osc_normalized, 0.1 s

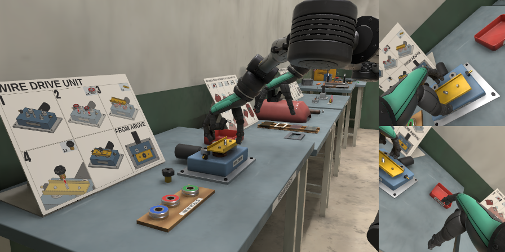R 493 -65 137, 0 0 -100, 98 22 0, 96, tips 15 -12 123, 24 105 124, 6 106 125, -10 40 67, -21 39 60. L 524 213 92, 0 0 -100, -99 -14 0, 66, tips 15 -7 125, 24 -88 125, 6 -87 125, -10 -40 66, -21 -39 60. Base. Camera 57 1016 319, 58 -79 -20, -80 -59 0

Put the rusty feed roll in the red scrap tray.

[0.000, 0.000, 0.000, 0.000, 0.000, 0.000, -1.00, 0.000, 0.000, 0.000, 0.000, 0.000, 0.000, 0.000, 0.000, 0.000, 0.000, 0.000, 0.000, 0.000, 0.000, 0.000, 0.002, 0.002, -0.019, 0.000, 0.000, 0.000, -0.38, 0.000, 0.000, 0.000, 0.000, 0.000, 0.000, 0.000, 0.000, 0.000, 0.000, 0.000, 0.000, 0.000, 0.000, 0.000, 0.000, 0.000, 0.000]
